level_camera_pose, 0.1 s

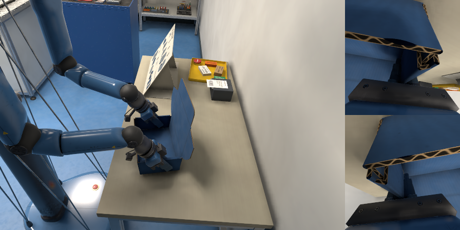R 26 760 550, 57 82 10, -17 0 98, 13. L -17 761 791, 57 82 10, -18 1 98, 13. Base. Camera 1677, 4 67 75, 100 -6 0
R506690388557582510483500598013 L496690448557582510482501598013 B500500500

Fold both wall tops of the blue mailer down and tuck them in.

R506690387557582510483500599000 L496690449557582510482500598000
